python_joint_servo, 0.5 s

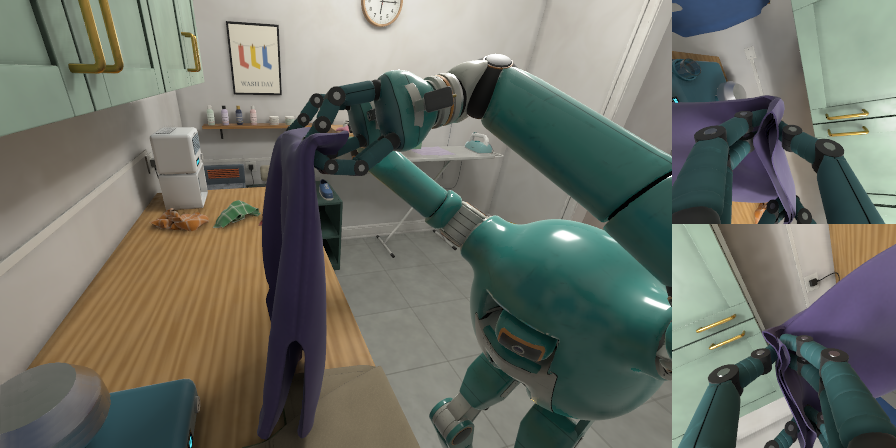R joints 149 71 -63 108 57 -97 -96, 564 -185 1347, 96 -14 -23, -17 32 -93, 0, tips 0 -11 145, 12 3 147, -12 4 146. L joints 153 38 -64 80 -128 86 47, 595 -66 1371, 96 -14 -22, 17 -33 93, 0, tips 0 -6 141, 12 -22 146, -12 -21 145. Torso joints 371. Base. Camera 728 252 1433, -42 -79 -44, -89 45 3
right.servo_j([2.599, 1.246, -1.107, 1.887, 0.991, -1.695, -1.671])
right.gripper.move(0.000)
right.move_thumb(0.000, -0.011, 0.145)
right.move_index(0.012, 0.003, 0.147)
right.move_middle(-0.012, 0.004, 0.146)
left.servo_j([2.676, 0.661, -1.125, 1.391, -2.234, 1.505, 0.827])
left.gripper.move(0.000)
left.move_thumb(0.000, -0.006, 0.141)
left.move_index(0.012, -0.022, 0.146)
left.move_middle(-0.012, -0.021, 0.145)
torso.move(0.371)
base.move(0.000, 0.000, 0.000)

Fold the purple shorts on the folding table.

right.servo_j([2.615, 1.126, -1.135, 1.745, 0.931, -1.671, -1.699])
right.move_thumb(0.000, 0.017, 0.129)
right.move_index(0.012, -0.019, 0.134)
right.move_middle(-0.012, -0.017, 0.134)
left.servo_j([2.649, 0.717, -1.110, 1.340, -2.227, 1.435, 0.745])
left.move_thumb(0.000, -0.024, 0.128)
left.move_index(0.012, -0.002, 0.139)
left.move_middle(-0.012, -0.004, 0.139)
